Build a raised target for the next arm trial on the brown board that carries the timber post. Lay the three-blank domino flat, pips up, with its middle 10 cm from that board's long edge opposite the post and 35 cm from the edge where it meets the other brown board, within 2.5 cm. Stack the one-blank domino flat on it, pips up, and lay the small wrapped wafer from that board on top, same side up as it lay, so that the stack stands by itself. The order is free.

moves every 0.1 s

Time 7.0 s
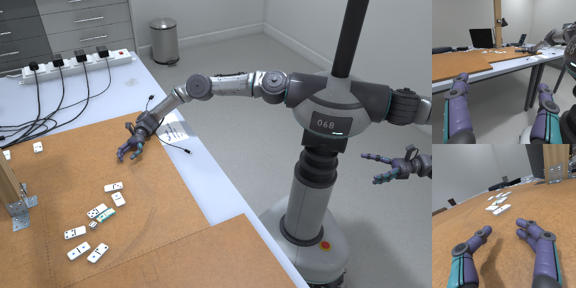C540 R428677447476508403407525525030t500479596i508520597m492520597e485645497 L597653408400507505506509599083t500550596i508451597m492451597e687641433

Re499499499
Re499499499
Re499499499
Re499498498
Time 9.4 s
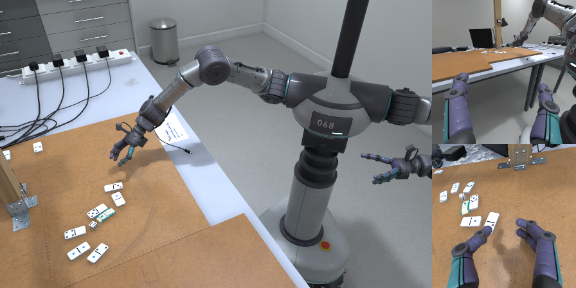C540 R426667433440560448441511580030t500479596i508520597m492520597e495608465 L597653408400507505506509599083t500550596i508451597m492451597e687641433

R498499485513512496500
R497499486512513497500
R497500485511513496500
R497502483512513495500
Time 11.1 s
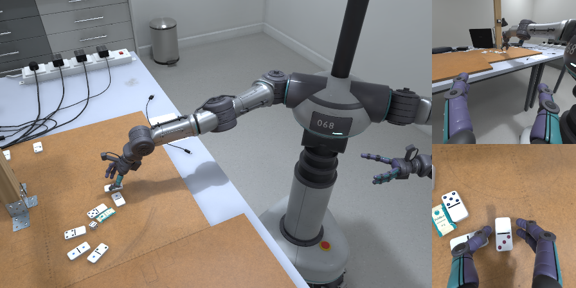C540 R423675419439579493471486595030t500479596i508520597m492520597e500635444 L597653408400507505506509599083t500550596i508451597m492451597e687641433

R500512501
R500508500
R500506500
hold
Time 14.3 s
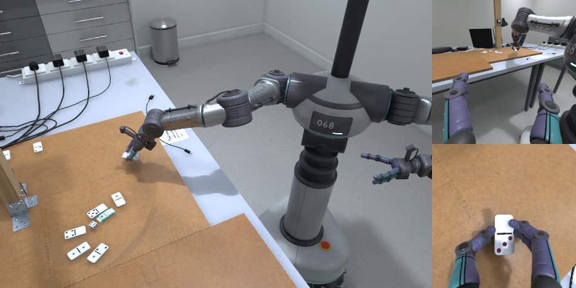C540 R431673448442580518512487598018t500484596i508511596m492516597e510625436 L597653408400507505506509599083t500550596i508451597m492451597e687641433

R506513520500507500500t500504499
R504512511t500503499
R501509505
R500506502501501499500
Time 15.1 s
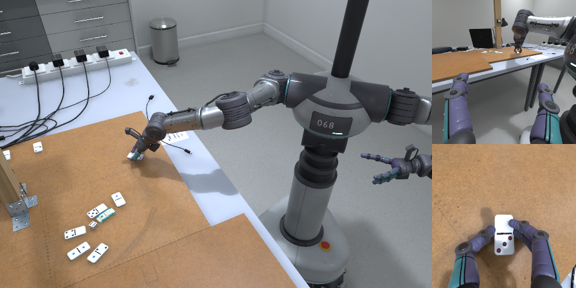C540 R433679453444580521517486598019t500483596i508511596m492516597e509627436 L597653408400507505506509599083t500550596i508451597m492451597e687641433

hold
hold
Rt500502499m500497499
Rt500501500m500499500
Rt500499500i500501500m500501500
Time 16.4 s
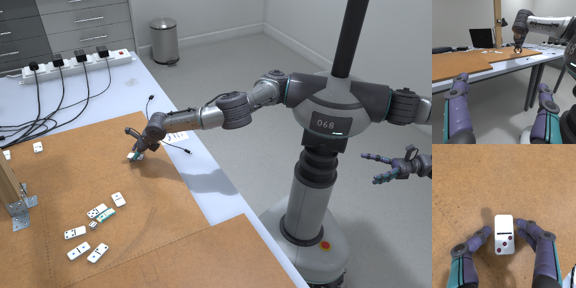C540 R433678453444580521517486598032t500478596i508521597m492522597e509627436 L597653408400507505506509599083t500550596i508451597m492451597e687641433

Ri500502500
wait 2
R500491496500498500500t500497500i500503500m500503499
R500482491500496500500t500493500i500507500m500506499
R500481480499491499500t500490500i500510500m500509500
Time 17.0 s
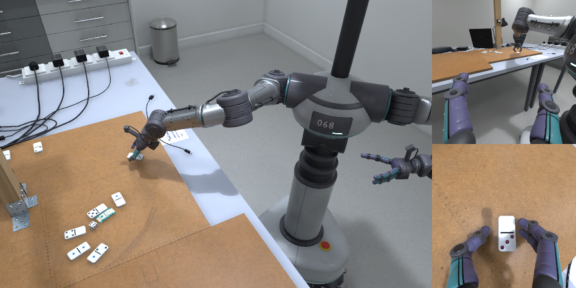C540 R433675451443580520514486598037t500476596i508524597m492524597e510625436 L597653408400507505506509599083t500550596i508451597m492451597e687641433

R499484470498485499500t500489500i500512500m500511500
R498489467498483499500t500491500i500510500m500510500
R498492467499482498500t500494500i500506500
R498495468499481498500m500503500
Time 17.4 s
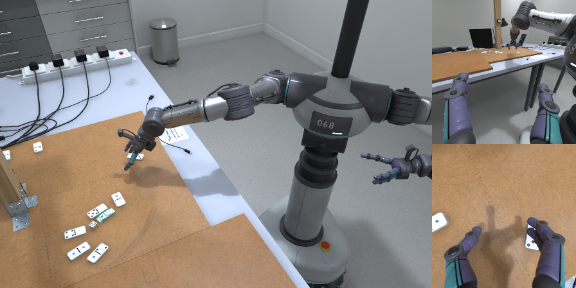C540 R432669437442582504490488599059t500465596i508535597m492535597e510621438 L597653408400507505506509599083t500550596i508451597m492451597e687641433

R498497468498481499500
R499498468498482499500
R499499467498482498500
R498501465498482498500
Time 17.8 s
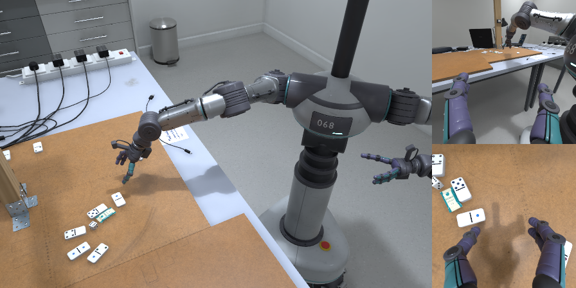C540 R431669422446583486462491592061t500463596i508536597m492536597e507621440 L597653408400507505506509599083t500550596i508451597m492451597e687641433

R497502465498484499500
R498504471499489499500
R499506479
R500505489500498500500
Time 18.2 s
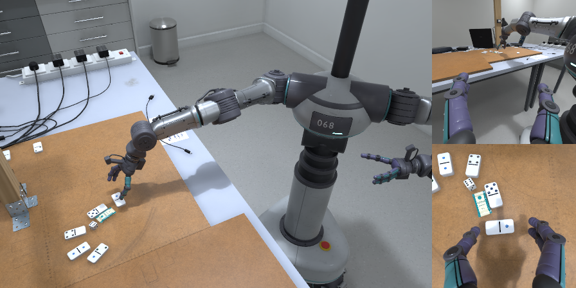C540 R430670409450583476447493585061t500463596i508536597m492536597e501629443 L597653408400507505506509599083t500550596i508451597m492451597e687641433

hold
R500499499
hold
R500500500
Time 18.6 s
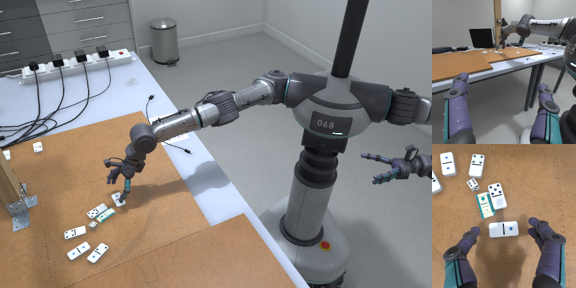C540 R430671408450583475447493584061t500463596i508536597m492536597e501630443 L597653408400507505506509599083t500550596i508451597m492451597e687641433

hold
hold
R500504500
R499509500
R499511500
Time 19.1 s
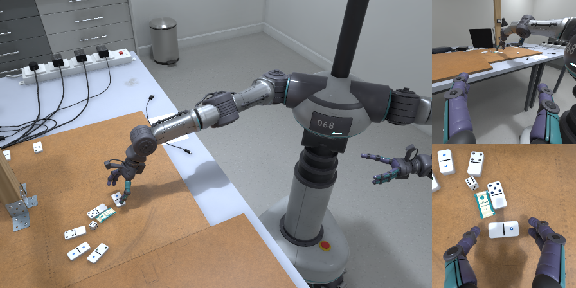C540 R430673408450583475447493584061t500463596i508536597m492536597e501631443 L597653408400507505506509599083t500550596i508451597m492451597e687641433

R500512501
R500510501
R500509500
R500507500
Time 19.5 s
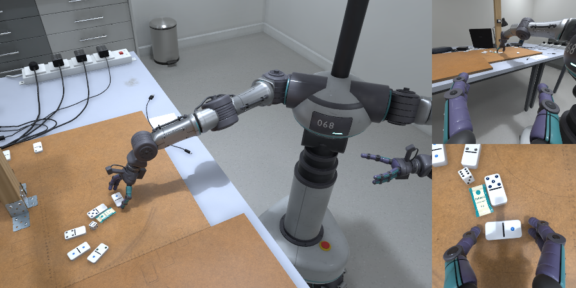C540 R430678408450583476447493584061t500463596i508536597m492536597e500634443 L597653408400507505506509599083t500550596i508451597m492451597e687641433

R500504500
R500502500
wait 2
Rt500504500i500497500m500497500
Rt500505500i500493500m500494500
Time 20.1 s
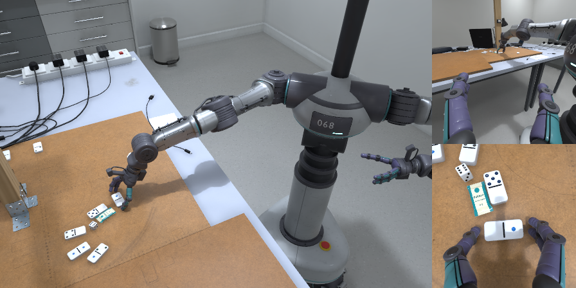C540 R430679408450583475447493584061t500463596i508536597m492536597e500634443 L597653408400507505506509599083t500550596i508451597m492451597e687641433

R500501500i500490500m500490500
Ri500495500m500495500
Rt500503500i500495500m500495500
Rt500503500m500496500
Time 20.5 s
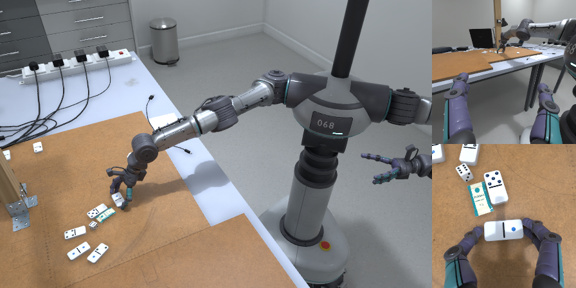C540 R430679408450583475447493584051t500466596i508528597m492530597e500634443 L597653408400507505506509599083t500550596i508451597m492451597e687641433

Rt500504500
Rt500504500
Rt500505500
hold
Ri500497500
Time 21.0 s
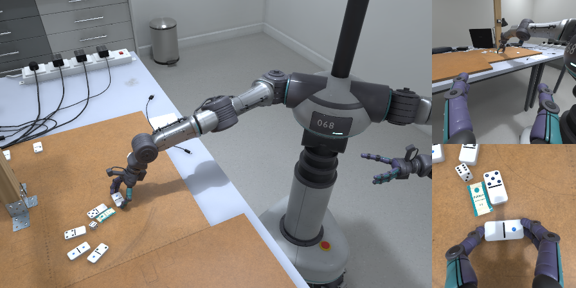C540 R430679408450583475447493584046t500470596i508525597m492530597e500634443 L597653408400507505506509599083t500550596i508451597m492451597e687641433

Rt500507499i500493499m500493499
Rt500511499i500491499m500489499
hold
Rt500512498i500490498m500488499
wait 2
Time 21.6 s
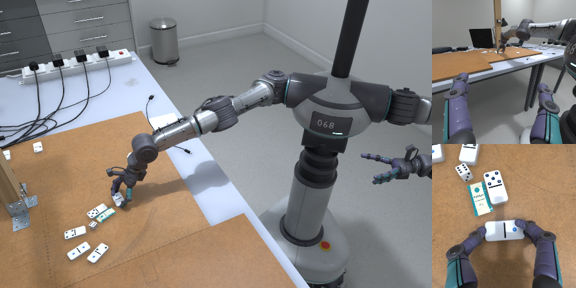C540 R430679408450583476447493584039t500472596i508517595m492529597e500634443 L597653408400507505506509599083t500550596i508451597m492451597e687641433

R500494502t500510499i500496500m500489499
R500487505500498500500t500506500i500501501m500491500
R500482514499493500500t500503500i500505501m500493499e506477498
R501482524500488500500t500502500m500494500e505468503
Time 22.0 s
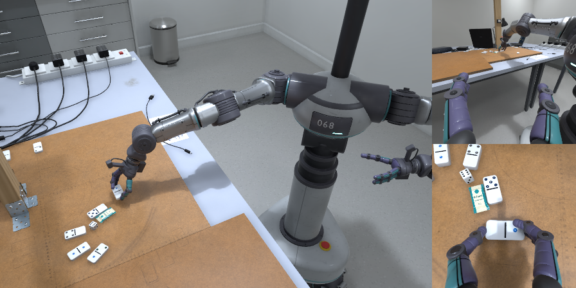C540 R430673412452583472441493580040t500472596i508517596m492530597e501629443 L597653408400507505506509599083t500550596i508451597m492451597e687641433

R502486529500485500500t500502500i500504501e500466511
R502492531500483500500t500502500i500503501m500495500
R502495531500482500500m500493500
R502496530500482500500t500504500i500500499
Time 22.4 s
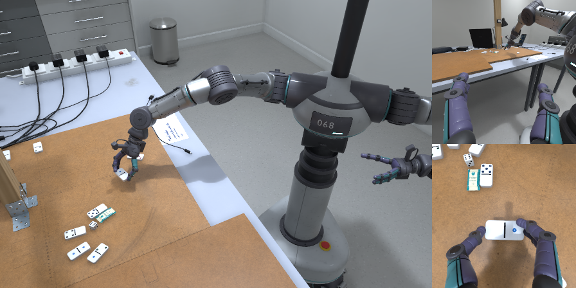C540 R431670426461583460423493563043t500471596i508521597m492529597e500616450 L597653408400507505506509599083t500550596i508451597m492451597e687641433

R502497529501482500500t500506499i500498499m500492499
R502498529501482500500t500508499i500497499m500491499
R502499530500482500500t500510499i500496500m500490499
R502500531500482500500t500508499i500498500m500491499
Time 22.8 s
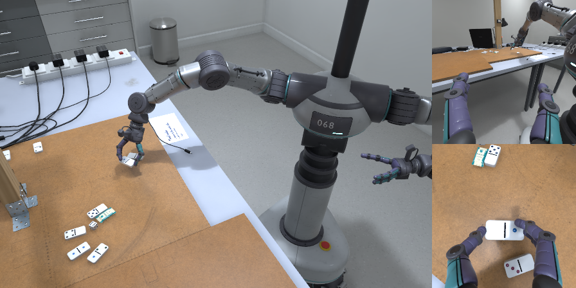C540 R432669438473583451408493540040t500472596i508518596m492529597e495611462 L597653408400507505506509599083t500550596i508451597m492451597e687641433

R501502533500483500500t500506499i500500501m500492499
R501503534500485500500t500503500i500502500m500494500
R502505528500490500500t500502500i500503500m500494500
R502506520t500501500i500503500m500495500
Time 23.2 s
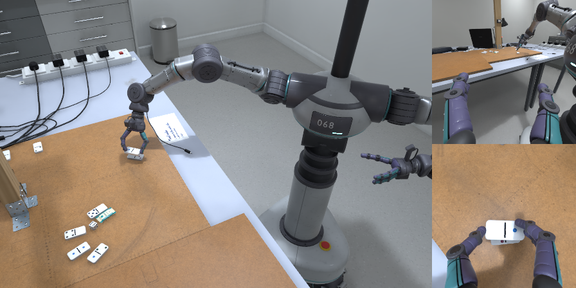C540 R434671451482583447403493522042t500471596i508519596m492530597e491611472 L597653408400507505506509599083t500550596i508451597m492451597e687641433

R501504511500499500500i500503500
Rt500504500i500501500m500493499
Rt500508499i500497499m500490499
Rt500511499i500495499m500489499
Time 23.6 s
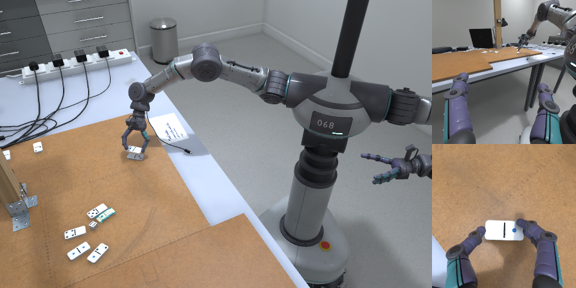C540 R434672453482583447403493522041t500471596i508520596m492529597e491611474 L597653408400507505506509599083t500550596i508451597m492451597e687641433

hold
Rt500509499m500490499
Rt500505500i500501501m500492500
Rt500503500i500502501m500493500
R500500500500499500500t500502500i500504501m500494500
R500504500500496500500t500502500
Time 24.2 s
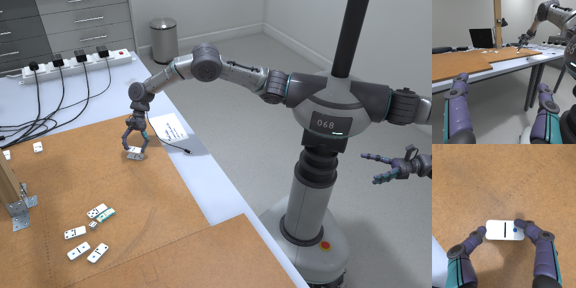C540 R434672453482583447403493521040t500472596i508518596m492530597e491611474 L597653408400507505506509599083t500550596i508451597m492451597e687641433

R500508500500492500500m500495500
R500509500500493500500t500504500i500500499m500492499e496511499
R500509501500496500500t500508499i500497499m500490499
R500507500t500510498i500495499m500488498
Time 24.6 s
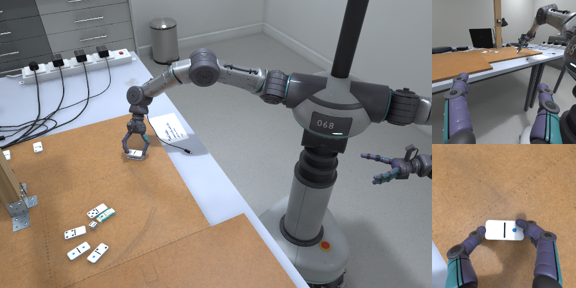C540 R434676453487583446401493512041t500471596i508519596m492529597e489615474 L597653408400507505506509599083t500550596i508451597m492451597e687641433

R500504500m500489499
R500502500t500508499i500498500m500490499
Rt500505500i500501501m500492500
Rt500503500i500503501m500493500
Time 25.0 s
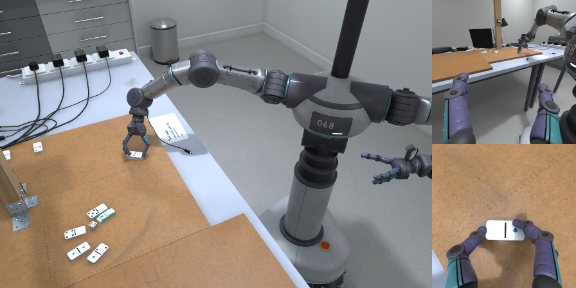C540 R434677453488583446401493512039t500472596i508516596m492530597e489616475 L597653408400507505506509599083t500550596i508451597m492451597e687641433

Rt500502500i500504501m500494500
Rt500502500i500503500m500495500
Rt500501500i500500499m500498500
Rt500501500i500498500m500501500
Rt500499500i500499500
Rm500501500
Ri500502500m500501500
Rt500497500i500504500m500503500
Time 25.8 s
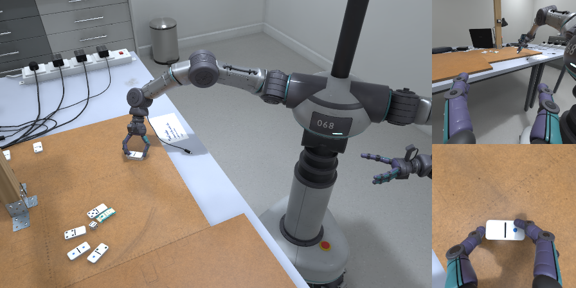C540 R434677453488583446401493512043t500470596i508518596m492531597e489616475 L597653408400507505506509599083t500550596i508451597m492451597e687641433

Rt500494500i500510500m500506500
Rt500492500i500515501m500508500
Rt500494500i500515501m500506500
Rt500497500m500503500
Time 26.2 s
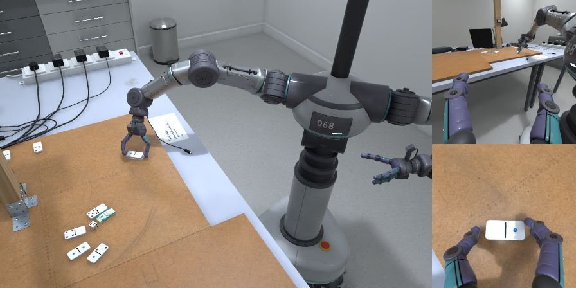C540 R434677453488583446401493512059t500464596i508530597m492538597e489616475 L597653408400507505506509599083t500550596i508451597m492451597e687641433

Rm500499500
Rm500498500
Rm500497500
Ri500501500m500498500
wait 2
Rt500499500i500501500m500501500
Rt500496500i500504500m500504500
Rt500491501i500509501m500508501
Rt500490501i500511500m500511500
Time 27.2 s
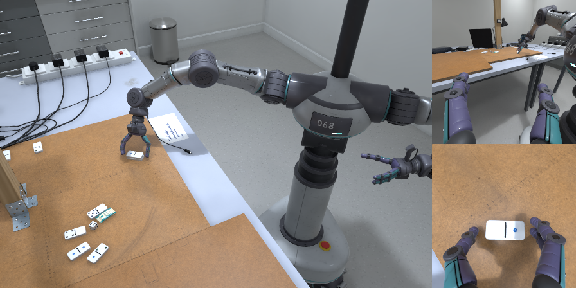C540 R434677453488583446401493512066t500461596i508538597m492538597e489616475 L597653408400507505506509599083t500550596i508451597m492451597e687641433

Rt500491500i500510500m500509500
Rt500495499i500505499
hold
hold
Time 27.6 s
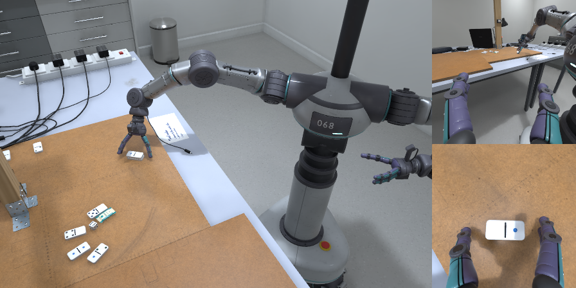C540 R434677453488583446401493512083t500451596i508549597m492549597e489616475 L597653408400507505506509599083t500550596i508451597m492451597e687641433

hold
R500493495t500503500i500497500m500497500
R500486488499501501500t500506500i500493500m500493500
R499485476497505502500t500510497i500490497m500490497
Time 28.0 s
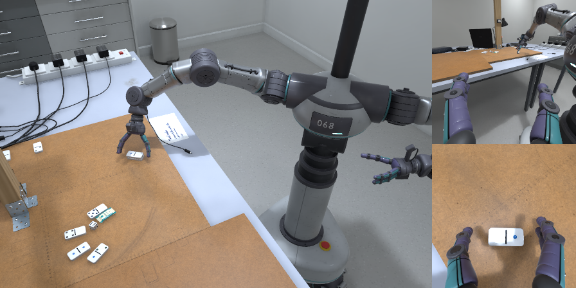C540 R433673449486582445401492514078t500455596i508544597m492544598e490615473 L597653408400507505506509599083t500550596i508451597m492451597e687641433

R498488464494509502500t500511494i500489494m500490494
R497492458491512502500t500510492i500489491m500490491
R497494457490513503500t500508491i500490490m500490490
R498496458490514504500t500509492i500490492m500490492
